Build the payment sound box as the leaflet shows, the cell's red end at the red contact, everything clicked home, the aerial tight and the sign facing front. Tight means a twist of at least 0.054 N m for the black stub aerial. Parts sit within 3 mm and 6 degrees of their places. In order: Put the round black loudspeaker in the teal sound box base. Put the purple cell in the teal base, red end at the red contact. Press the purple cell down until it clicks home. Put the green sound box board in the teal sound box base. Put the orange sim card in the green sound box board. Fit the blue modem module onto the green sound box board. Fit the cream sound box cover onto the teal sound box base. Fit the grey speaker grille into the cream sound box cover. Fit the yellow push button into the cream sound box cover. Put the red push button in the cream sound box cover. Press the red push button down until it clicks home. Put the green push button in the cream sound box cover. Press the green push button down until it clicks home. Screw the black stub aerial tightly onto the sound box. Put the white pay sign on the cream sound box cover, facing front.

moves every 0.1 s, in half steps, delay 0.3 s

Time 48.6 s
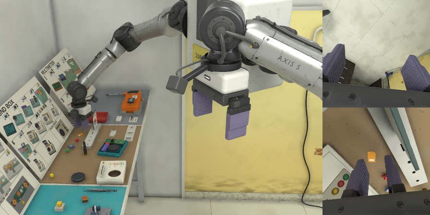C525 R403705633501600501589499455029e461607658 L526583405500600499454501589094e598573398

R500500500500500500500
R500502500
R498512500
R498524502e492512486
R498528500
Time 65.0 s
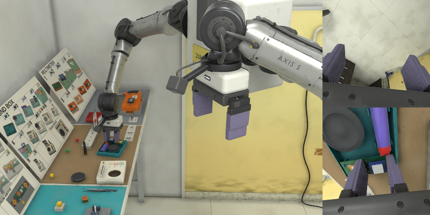C525 R441707609499600499403500522034e462602661 L526583405500600499454501589094e598573398

R497464450500496500500
R495474418500490500494
R496486394500488500500
R496492392500488500500
R498492394500490500500
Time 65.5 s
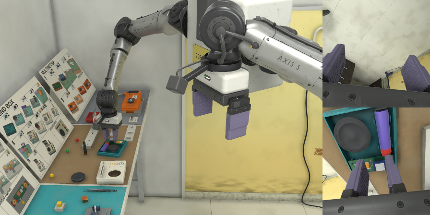C525 R441701600500600499402500519024e460602659 L526583405500600499454501589094e598573398

R498490394500490500500
R500492392500488500500e465536427
R502496394500488500500e465534421
R500496394500488500500
R498496400500490500500
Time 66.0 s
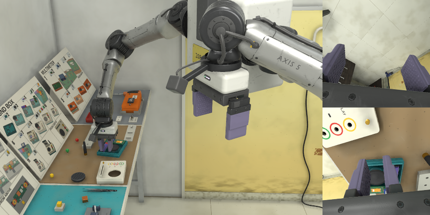C525 R440699573500600499400500509024e451613643 L526583405500600499454501589094e598573398

R497502424500492500500
R497512454
R500512480
R500506494
hold
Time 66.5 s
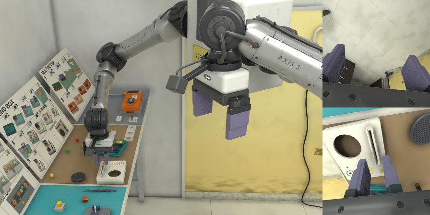C525 R439699550500600499400500502024e446620625 L526583405500600499454501589094e598573398

hold
hold
R500512502500498500500
R500524504
R502528502
R502524500
